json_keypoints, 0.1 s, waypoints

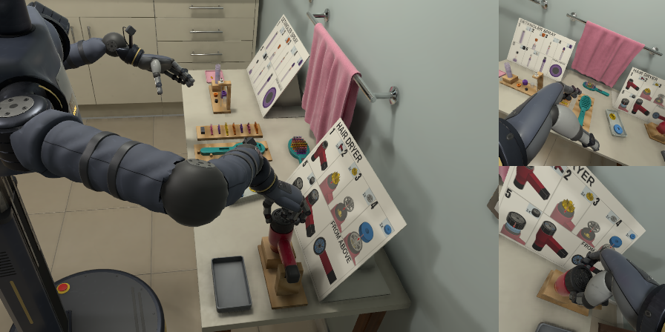R 568 -235 156, -1 -1 -100, 98 -21 0, 52, tips 16 13 124, 23 80 125, 6 80 125, -10 41 57, -22 41 52. L 399 302 253, 34 -74 -58, -91 -42 0, 96, tips 15 12 123, 21 -106 124, 4 -106 125, -13 -107 122, -28 -104 102. Base. Camera 229 -886 909, 27 73 -63, 95 -30 6
{"right": {"points": [568.4, -233.9, 276.2, 532.7, -227.5, 156.4, 603.0, -242.4, 156.1], "thumb": [15.6, 12.9, 124.3], "index": [23.5, 79.6, 125.4], "middle": [6.1, 79.9, 124.9], "ring": [-9.8, 41.1, 57.3], "little": [-21.7, 40.6, 52.1]}, "left": {"points": [358.4, 391.1, 321.9, 346.8, 277.7, 252.8, 452.1, 326.3, 252.7], "thumb": [15.1, 12.0, 123.1], "index": [21.1, -105.7, 124.2], "middle": [4.0, -106.2, 125.3], "ring": [-12.5, -106.9, 121.5], "little": [-28.1, -104.4, 102.2]}, "base": [0.0, 0.0, 0.000]}

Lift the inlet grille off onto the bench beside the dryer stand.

{"right": {"points": [567.7, -235.2, 276.2, 539.6, -244.8, 156.4, 594.6, -225.9, 156.1], "thumb": [17.6, 48.6, 115.1], "index": [21.7, 60.5, 122.1], "middle": [5.6, 60.8, 119.8], "ring": [-9.8, 42.1, 56.4], "little": [-21.2, 40.1, 52.5]}, "left": {"points": [358.7, 390.7, 321.8, 346.7, 277.5, 252.6, 452.1, 326.0, 252.2]}, "base": [-0.1, 0.0, 0.000]}
